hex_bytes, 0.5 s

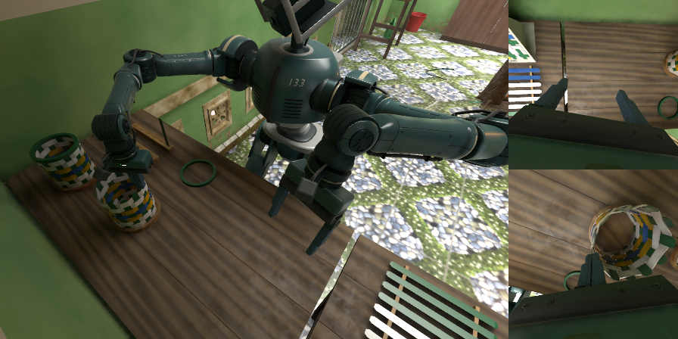R -327 564 454, 0 100 0, -100 0 4, 0. L 80 409 227, -30 92 -25, -64 0 77, 90. Base. Camera 732, 1 74 68, 100 -2 0

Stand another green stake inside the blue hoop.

7FF8017F9800800800DCC8008008008008008002F9800800800
